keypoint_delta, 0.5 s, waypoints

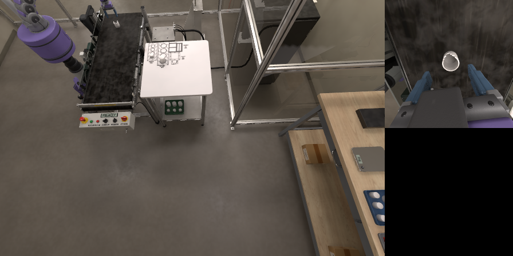R -873 1107 1682, -1 100 0, 99 1 17, 84. Base. Camera 1223, -3 93 36, 100 4 0

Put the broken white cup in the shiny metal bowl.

R507518497502500495500499506 B500500500
